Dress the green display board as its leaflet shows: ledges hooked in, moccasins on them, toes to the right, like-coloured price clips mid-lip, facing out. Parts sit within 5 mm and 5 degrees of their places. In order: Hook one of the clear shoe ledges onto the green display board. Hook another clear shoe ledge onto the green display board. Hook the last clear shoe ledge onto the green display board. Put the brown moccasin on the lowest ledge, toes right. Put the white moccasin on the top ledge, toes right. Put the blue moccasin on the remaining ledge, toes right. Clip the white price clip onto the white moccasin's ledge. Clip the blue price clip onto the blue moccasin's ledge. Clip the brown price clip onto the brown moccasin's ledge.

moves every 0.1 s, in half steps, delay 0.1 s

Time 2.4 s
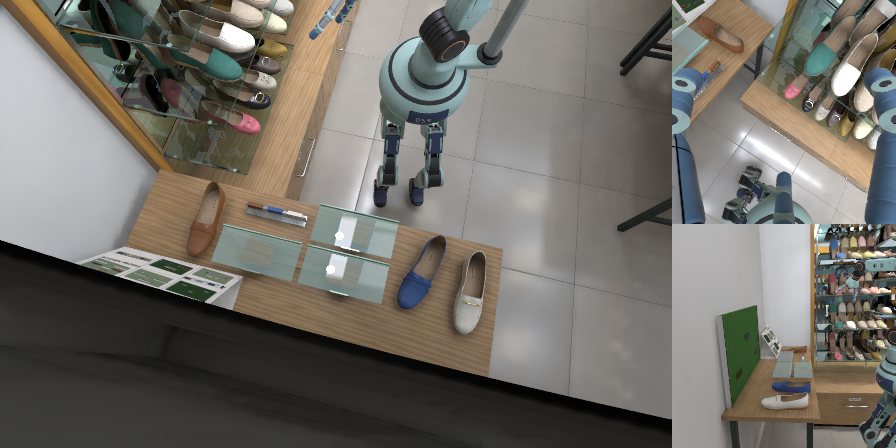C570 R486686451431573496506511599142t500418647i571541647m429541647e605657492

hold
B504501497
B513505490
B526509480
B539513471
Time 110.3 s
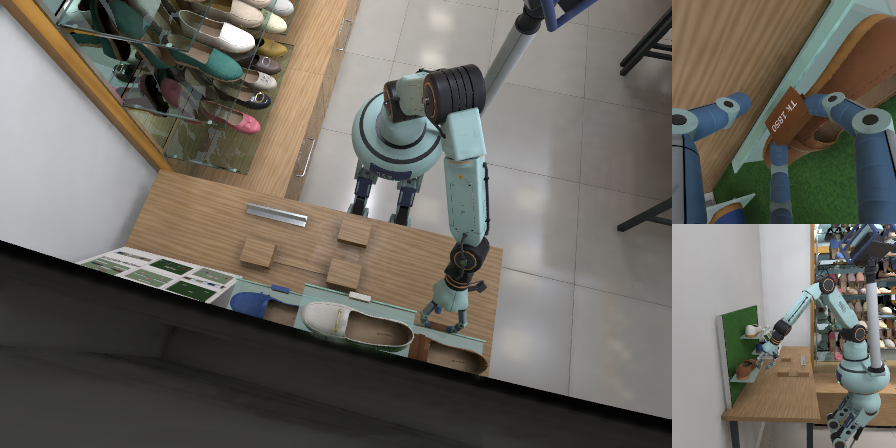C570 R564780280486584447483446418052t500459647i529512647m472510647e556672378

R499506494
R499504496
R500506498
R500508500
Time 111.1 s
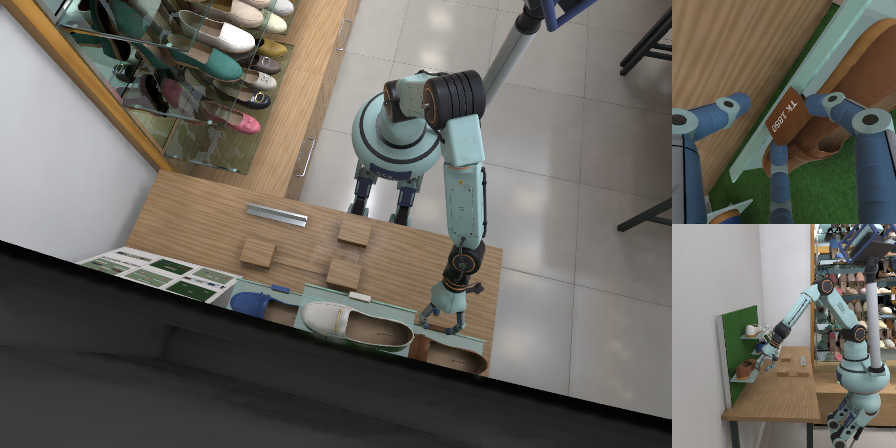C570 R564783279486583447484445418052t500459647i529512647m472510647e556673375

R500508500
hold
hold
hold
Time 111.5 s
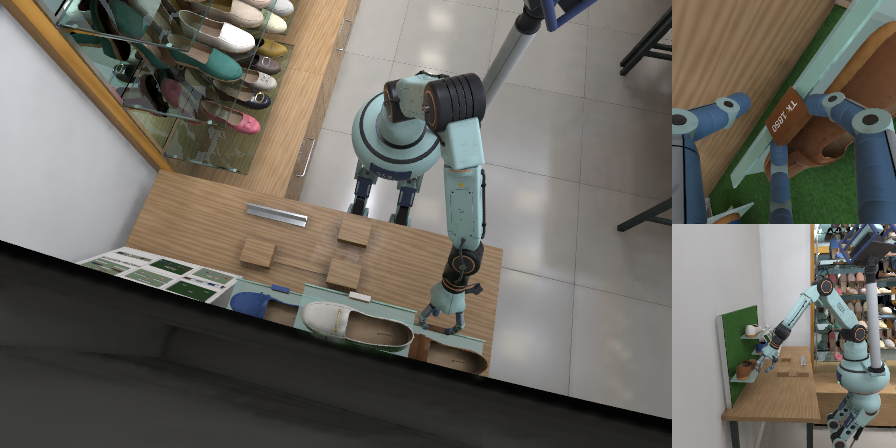C570 R564785279486583447484445418052t500459647i529512647m472510647e556674375

hold
Ri512507500m487507500
Ri513507500m488507500
Ri513507499m488507499
Ri507505499m492506499
Ri499502500m500504500
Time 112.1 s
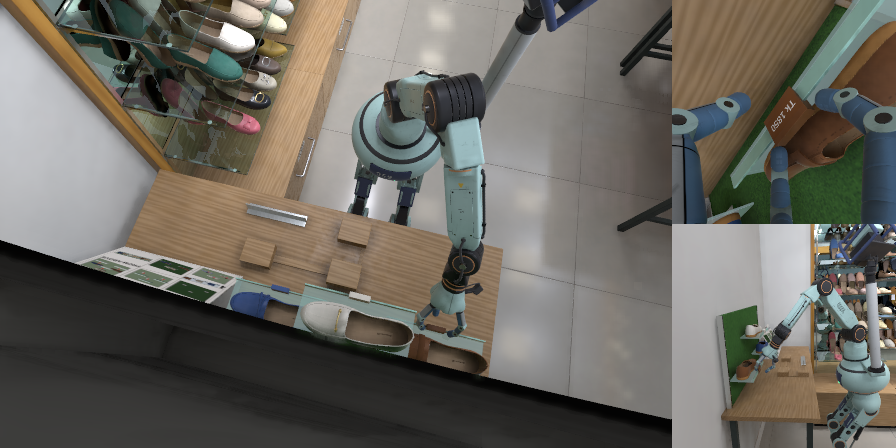C570 R564785279486583447484445418068t500459647i539518647m462516647e556674375

Ri496501500m503503500
Ri495500500m505501500
hold
Rm502500500
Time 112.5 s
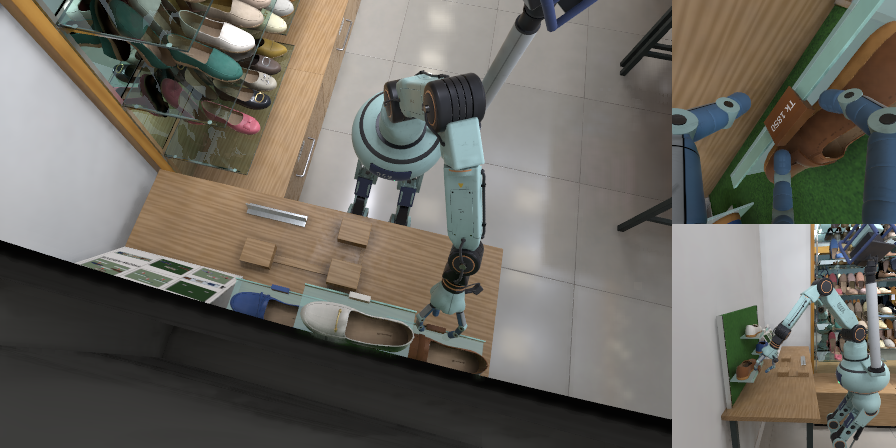C570 R564785279486583447484445418069t500459647i538521647m462520646e556674375

hold
hold
R502480508t500488500i510506500m490507500
R505460521t500476500i520512500m480513500
R514452552t500476500i521512500m479512500
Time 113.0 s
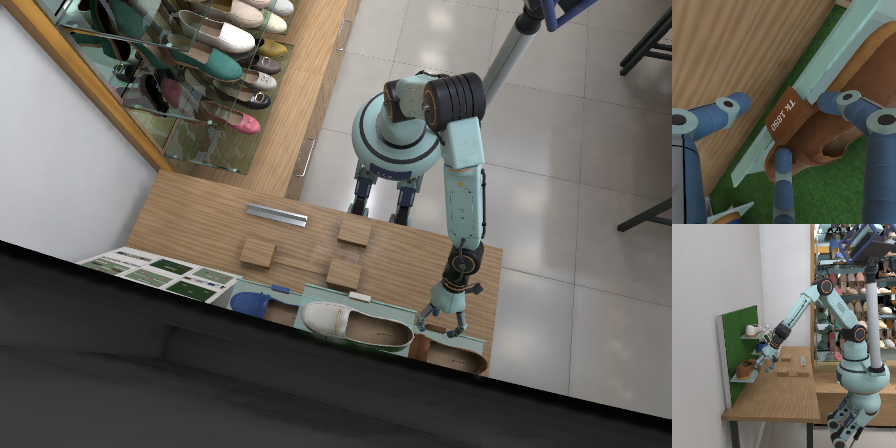C570 R564783279486583447484445418070t500456647i538521647m462521646e556673376

R523456581m486508500
R526458603502500500500
R527460613501500498500
R523466606502500500500
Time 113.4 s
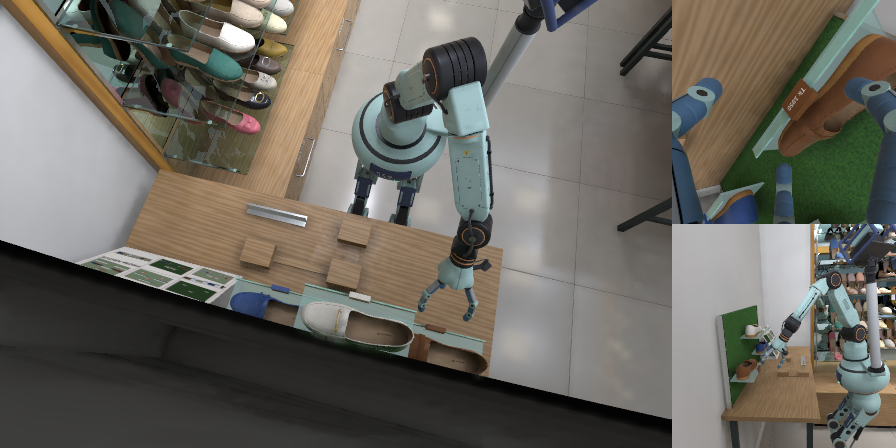C570 R568773295487583446484445418117t500433647i558533647m442533647e555664390

R517474588500500502500
R510486549
R504496516
hold
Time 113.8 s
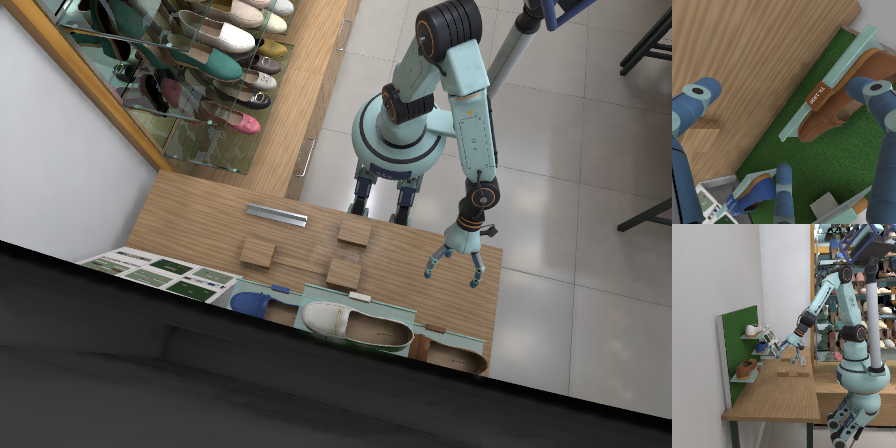C570 R572767313487583446485444419118t500433647i558533647m442533647e552658405

hold
hold
hold
hold
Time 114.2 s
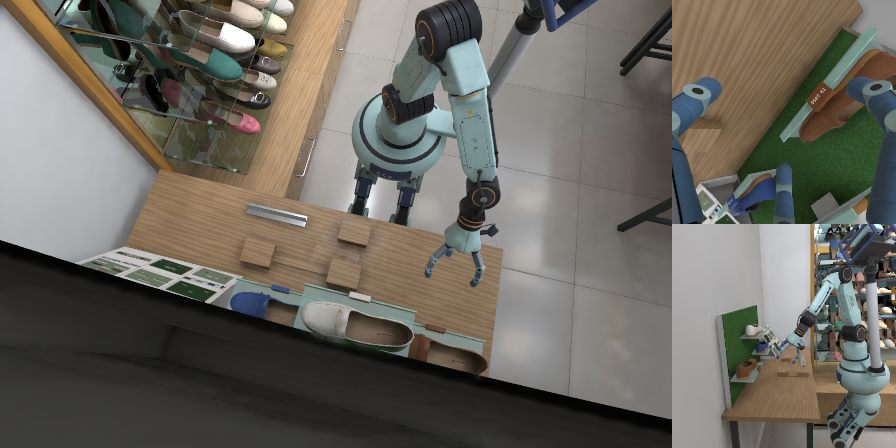C570 R572768313487583446484445418118t500433647i558533647m442533647e552658405

hold
hold
hold
hold
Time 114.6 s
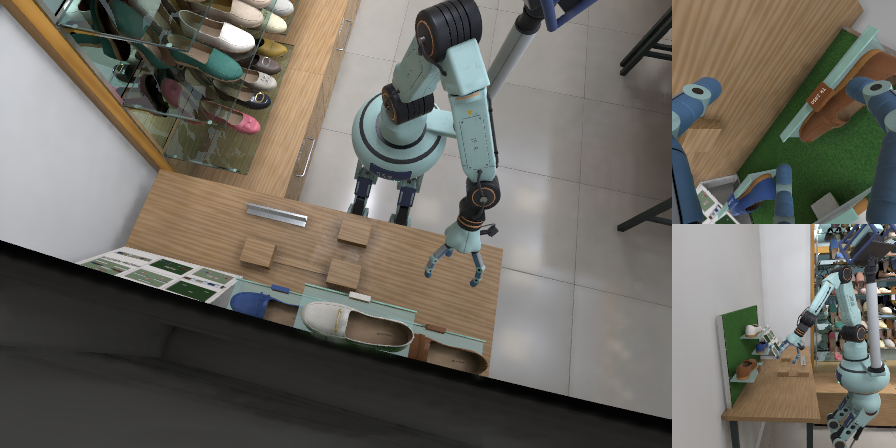C570 R572768313487583446484445418118t500433647i558533647m442533647e552658405

hold
hold
hold
hold
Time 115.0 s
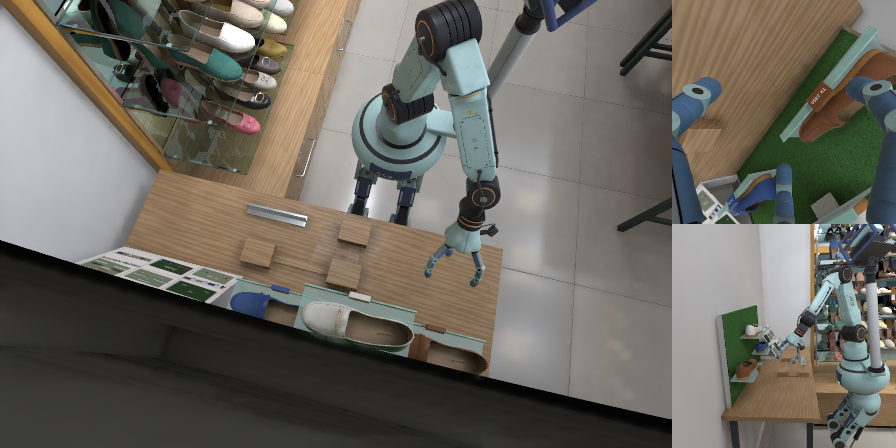C570 R572768313487583446484445418118t500433647i558533647m442533647e552658405

done
